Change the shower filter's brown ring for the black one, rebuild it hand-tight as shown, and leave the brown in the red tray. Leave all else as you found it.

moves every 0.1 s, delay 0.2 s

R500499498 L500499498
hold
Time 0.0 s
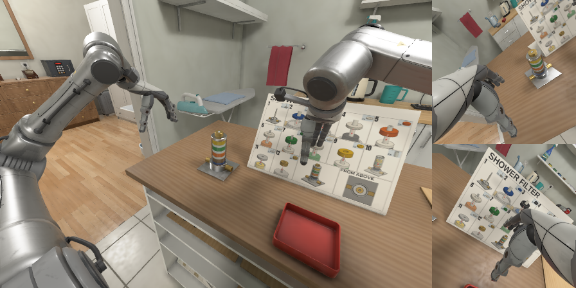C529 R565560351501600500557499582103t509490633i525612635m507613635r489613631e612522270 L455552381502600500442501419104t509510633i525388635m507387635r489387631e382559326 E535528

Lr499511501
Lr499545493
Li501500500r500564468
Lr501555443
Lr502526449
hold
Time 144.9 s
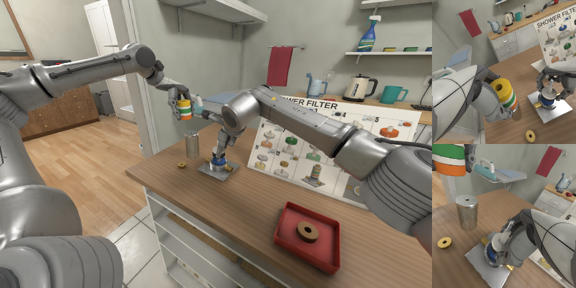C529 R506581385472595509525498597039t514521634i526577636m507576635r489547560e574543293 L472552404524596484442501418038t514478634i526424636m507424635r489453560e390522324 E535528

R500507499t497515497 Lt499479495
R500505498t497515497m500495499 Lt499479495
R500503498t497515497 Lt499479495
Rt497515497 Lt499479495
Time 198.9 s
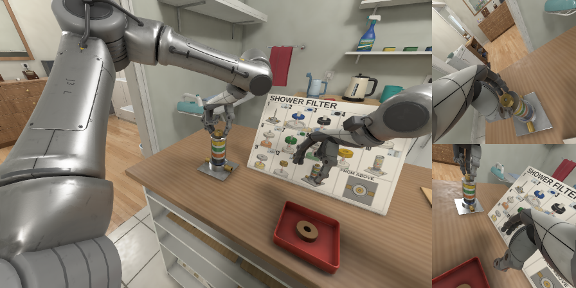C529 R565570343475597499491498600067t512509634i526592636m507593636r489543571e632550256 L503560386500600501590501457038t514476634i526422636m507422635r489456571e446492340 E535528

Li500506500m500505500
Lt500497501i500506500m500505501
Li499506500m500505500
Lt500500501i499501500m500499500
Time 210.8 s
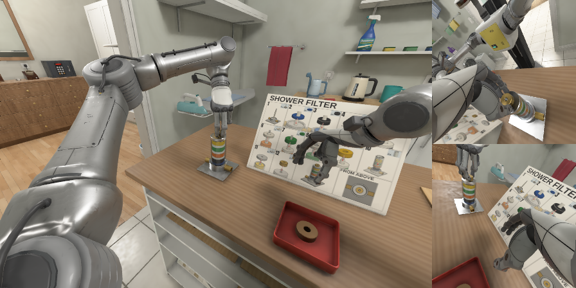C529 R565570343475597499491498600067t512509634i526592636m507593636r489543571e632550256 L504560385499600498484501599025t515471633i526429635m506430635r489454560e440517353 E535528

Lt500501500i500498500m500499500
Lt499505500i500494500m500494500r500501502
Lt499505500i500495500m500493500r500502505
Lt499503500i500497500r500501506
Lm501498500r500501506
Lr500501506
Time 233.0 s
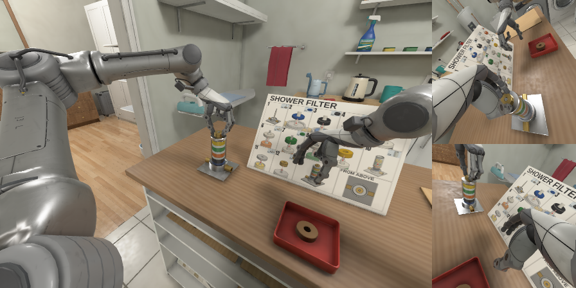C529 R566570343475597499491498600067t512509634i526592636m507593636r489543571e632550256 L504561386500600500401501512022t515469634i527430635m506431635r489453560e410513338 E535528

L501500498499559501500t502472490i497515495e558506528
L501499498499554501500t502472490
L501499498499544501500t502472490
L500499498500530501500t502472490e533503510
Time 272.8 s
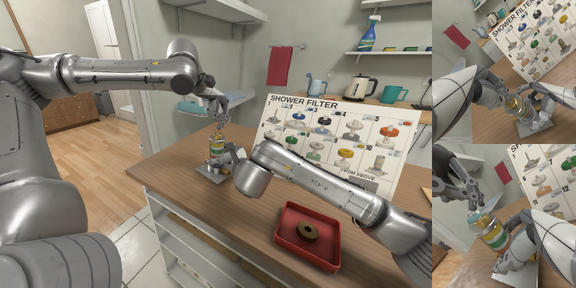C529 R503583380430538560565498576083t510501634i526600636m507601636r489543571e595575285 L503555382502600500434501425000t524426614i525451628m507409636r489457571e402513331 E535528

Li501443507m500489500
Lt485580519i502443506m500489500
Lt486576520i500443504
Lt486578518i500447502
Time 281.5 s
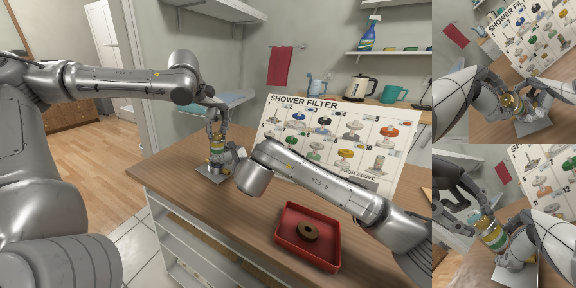C529 R504583380430538560565499576051t513516634i526583635m507583636r489545561e595574285 L503561382502600500434501425040t514478634i525422636m507421636r489457571e401514331 E535528

Rt502531493 Lt500498499i500501499m500500499
Rt502530494 Lt501484495i499509497m500508496r500500499
Rt502531493 Lt503470488i498517494m499516493r500500497
Rt502531493 Lt505459481i497523491m499522490
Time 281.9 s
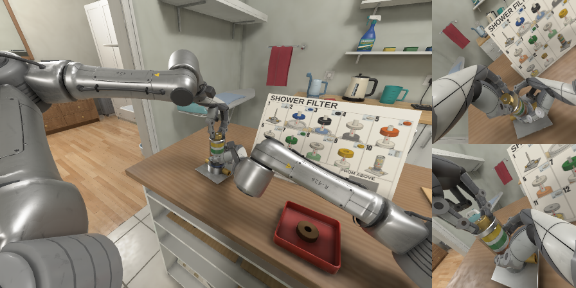C529 R504583380430538560565499576051t513516634i526582635m507583636r489547560e595574285 L503561382502600500434501425025t515471635i526429636m507428636r489457571e401514331 E535528

Rt502530493 Lt505460482i496522492r500500497
Rt502530494 Lt505460482i496522492r500500497
Rt502530494 Lt505461482r500500497
Rt502530494 Lt505461482r500500497
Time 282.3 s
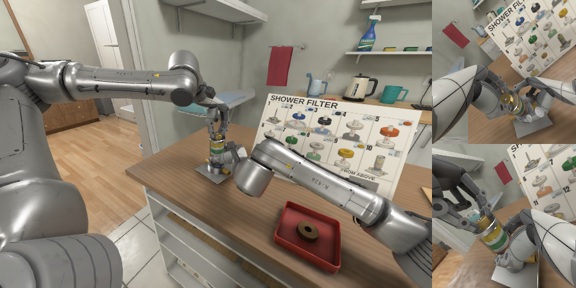C529 R504583380430538560565499576051t513516634i526582635m507583636r489547560e595574285 L503561382502600500434501425022t515468634i527431635m506430635r489457568e401514331 E535528

Rt502531493 Lt505461482r500499497
Rt502531493 Lt505461482r500499497
Rt502531493 Lt505461482r500499497
Rt502530494 L500498498501503501500t505461482
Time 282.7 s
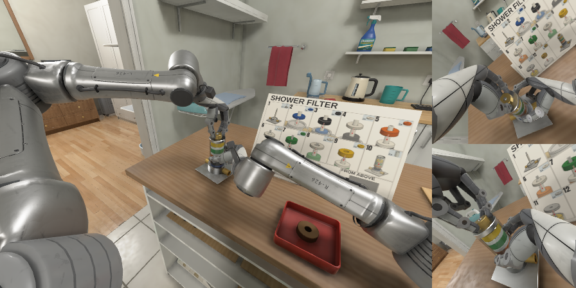C529 R504583380430538560565499576051t513516634i526582635m507583636r489547560e595574285 L503561382502600500434501425022t515468634i527431635m506430635r489457565e401514331 E535528

Rt502530494 L500498498501506501500t504461482r500499498
Rt502530494 L501499498500510500500t504461482
Rt502531493 L501499498500513500500t504461482m500520491r500498499
Rt502531493 L501498498500515500500t504461482
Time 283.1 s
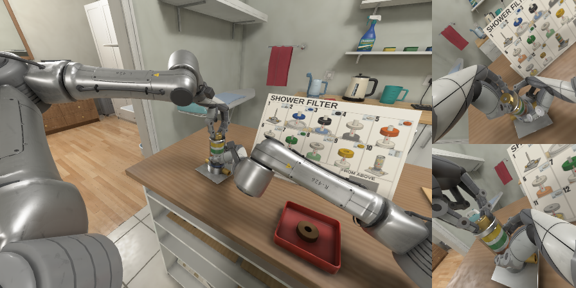C529 R504583380430538560565499576051t513516634i526582635m507583636r489547560e595574285 L503561382502600500432501427022t515468634i527431636m506430635r489455562e401514331 E535528

Rt502531493 L501498498500515500500t504461482i496523491e501497500
Rt502530493 L501498498500513500500t504461482
Rt502529493i499484497m499484495 L501500499500510500500t505462482m500521491
Rt502529493 Lt502475487i497511496
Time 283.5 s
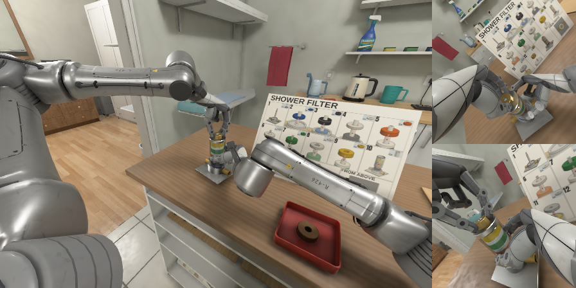C529 R504583380430538560565499576049t513517634i526582635m507582635r489547560e596574285 L503561382502600500421501439020t516467634i527431635m506430635r489453560e400515331 E535528

Rt502528494m499484496 L498507501499502500500t500486494i497508498m499508498
Rt502528494 Lt499490496i498506499m498505499
Rt502528494 L498508501499500501500t497517507i501491504m500492505r500503511
Rt502528493 Lm500490506
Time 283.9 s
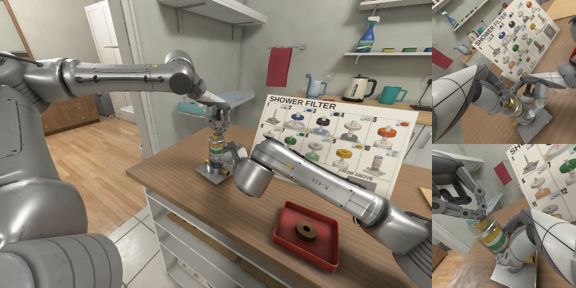C529 R504582381430537561565498576044t514520633i526580635m507580635r489547560e595575286 L503559382503600501414503449000t520447627i525444632m507443630r489453560e400515332 E535528

Rt502529493 Li501491503m501489506r500503508
Rt502522496i499488498m500488497 L498508502t498512504i501488504m500491504r500500503
Rt500507499i500496499m500496499 L499505502t497518504i501483504m500486504
Rt500499500i500501500m500501500 L499500502t496524504i501478503m500481504
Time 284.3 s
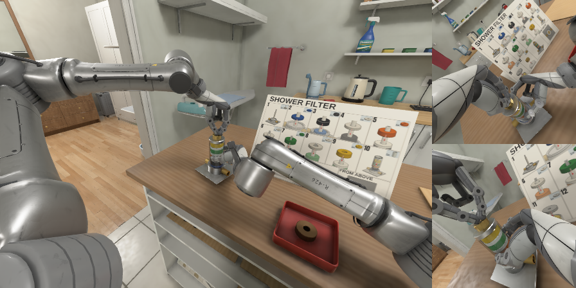C529 R504582381430537561565498576044t514520634i526580635m507580635r489547560e595575286 L503559382503600500414503450000t518454631i525443633m506440633r489457571e400515332 E535528

L498494501t495529503i501474502m500477503
Rt500501500i500501500m500501501 L496486500t496522500i500488499m500483500
Rt500502500 L494476498t499508499i500494499m500493498
Rt500501500i500503500m500501500 L491473498t500503499i500497499m500497498
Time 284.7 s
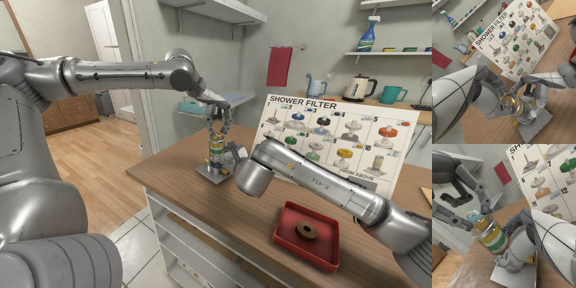C529 R504583381430538561565499576051t513515634i526581635m507583635r489547560e595574285 L503558382502600499414501449038t514476635i526421636m506422637r489456572e400514331 E535528

Rt500498500i500506500m500504500r500498504 L487477500t499504500i500493500m500495500
R500499499t499495500i500510500m500507499r500499506 L483481502t499507500i500491500m500492500
R504497496t499492500i500512500m500510500r500499506 L480485503
R509494492t498490500i500512500m500511500r500499506 L478488502
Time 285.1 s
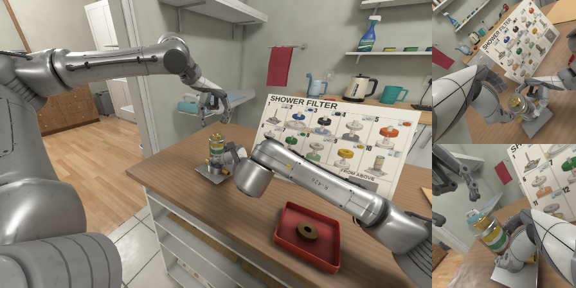C529 R504583380430538560565498576055t513514634i526585635m507586635r489546561e595574285 L499549382502600500414502449056t513486634i526413635m506413635r489456572e399514330 E535528

R514491487t498489500i500511500m500512500r500498505 L476491502
R518490483 L474493502t500501500
R521488480 L474494502
R523487479r500500501 L475494502
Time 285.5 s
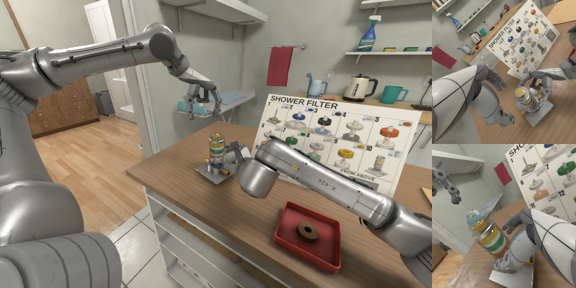C529 R507581378430537561565498576080t511503634i526600635m507599635r489544569e599574283 L491545384502600500414502449068t512491634i526407635m506407635r489456572e395516327 E535528

R523486478 L477495502
R523487477 L480496502
R523487476 L484497502
R521486477 L489497501
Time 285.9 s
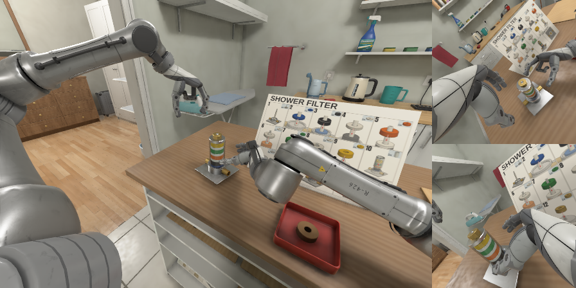C529 R515577371430537561565498576088t510499634i526603635m507603635r489543571e609572278 L481543385502600500414502449069t512492634i526407635m506406635r489456572e390520324 E535528

R519487478 L494498499
R518489481
R514491484
R510492488 L501499499
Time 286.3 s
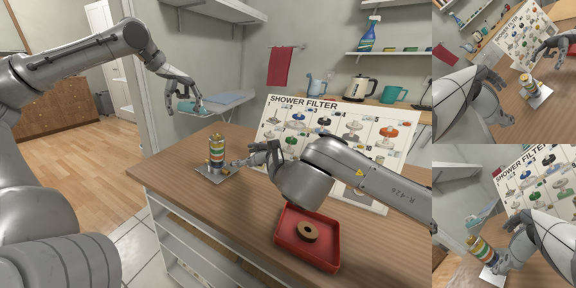C529 R524572362430537561565498576088t510499634i526603635m507603635r489543571e618569271 L475542386502600500414502449069t512492634i526407635m506406635r489456572e388522322 E535528

R505495493
R502498497
hold
hold
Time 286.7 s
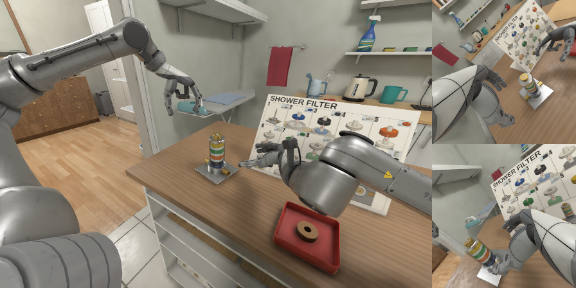C529 R529569357430537561565498576088t510499634i526603635m507603635r489543571e622567268 L475542386502600500414501449069t512492634i526407635m506406635r489456572e388522322 E535528

hold
hold
hold
hold
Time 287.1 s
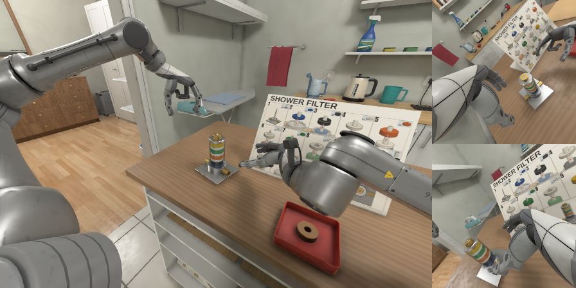C529 R529569357430538560565498576088t510499634i526603635m507603635r489543571e622567267 L475542386502600500414501449069t512492634i526407635m506406635r489456572e388522322 E535528

hold
hold
hold
hold
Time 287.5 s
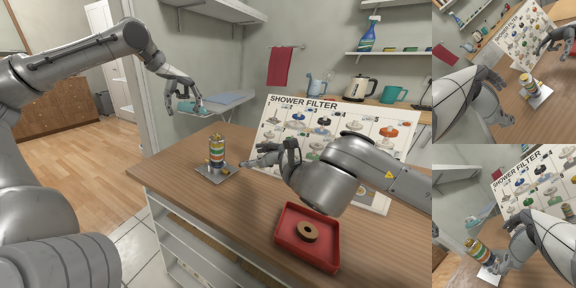C529 R529569357430538560565498576088t510499634i526603635m507603635r489543571e622567267 L475542386502600500414501449069t512492634i526407635m506406635r489456572e388522322 E535528

done
